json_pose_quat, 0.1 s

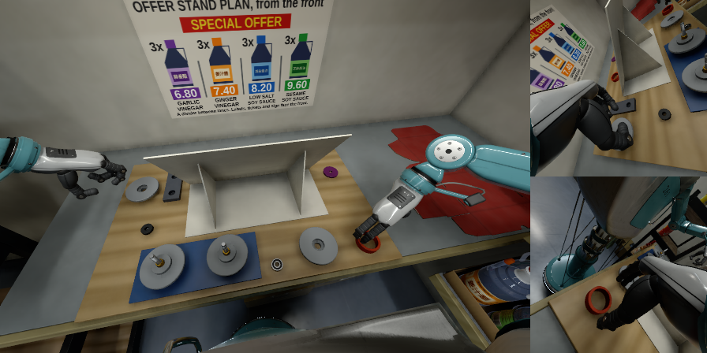R 297 -318 77, 0 1 -100, -34 94 1, 76, tips 15 -1 125, 21 90 125, 5 90 125. L 473 318 155, 0 0 -100, -51 86 0, 17, tips 17 -25 107, 17 -69 108, 6 -43 74. Base. Camera 130 -13 526, 65 -11 -75, -16 -99 0
{"right": {"position": [0.297, -0.318, 0.077], "rotation": [0.000, 0.175, -0.985, -0.003], "gripper": 0.076, "thumb": [0.015, -0.001, 0.125], "index": [0.021, 0.090, 0.125], "middle": [0.005, 0.090, 0.125]}, "left": {"position": [0.473, 0.318, 0.155], "rotation": [0.001, -0.264, 0.965, 0.001], "gripper": 0.017, "thumb": [0.017, -0.025, 0.107], "index": [0.017, -0.069, 0.108], "middle": [0.006, -0.043, 0.074]}, "base": [0.000, 0.000, 0.000]}

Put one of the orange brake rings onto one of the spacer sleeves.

{"right": {"position": [0.297, -0.318, 0.076], "gripper": 0.074, "index": [0.021, 0.091, 0.125], "middle": [0.004, 0.090, 0.125]}, "left": {"position": [0.472, 0.318, 0.154], "middle": [0.006, -0.043, 0.073]}}
